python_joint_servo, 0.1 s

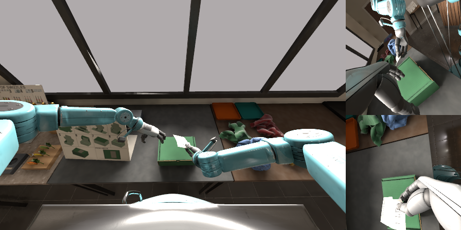R joints 57 34 -111 118 10 -69 -114, 373 -80 1026, 77 52 -37, -16 -39 -90, 0, tips 15 40 124, 20 51 124, 4 49 124. L joints 77 38 -111 93 107 -31 -50, 399 105 1040, 0 0 -100, -4 100 0, 83, tips 15 2 124, 21 -95 126, 4 -96 125. Torso joints 545. Base. Head 0 49. Camera 94 0 1600, 66 0 -75, 0 -100 0
right.servo_j([0.999, 0.596, -1.930, 2.057, 0.170, -1.199, -1.990])
right.gripper.move(0.000)
right.move_thumb(0.015, 0.040, 0.124)
right.move_index(0.020, 0.051, 0.124)
right.move_middle(0.004, 0.049, 0.124)
left.servo_j([1.340, 0.667, -1.942, 1.629, 1.866, -0.549, -0.865])
left.gripper.move(0.083)
left.move_thumb(0.015, 0.002, 0.124)
left.move_index(0.021, -0.095, 0.126)
left.move_middle(0.004, -0.096, 0.125)
torso.move(0.545)
base.move(0.000, 0.000, 0.000)
head.move(-0.001, 0.850)

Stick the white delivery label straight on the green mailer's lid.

right.servo_j([1.001, 0.562, -1.923, 2.037, 0.184, -1.205, -1.995])
right.move_thumb(0.014, 0.050, 0.121)
right.move_index(0.020, 0.045, 0.122)
right.move_middle(0.005, 0.046, 0.123)
left.servo_j([1.341, 0.669, -1.942, 1.631, 1.865, -0.548, -0.865])
left.move_middle(0.005, -0.097, 0.125)
base.move(-0.002, -0.005, -0.013)
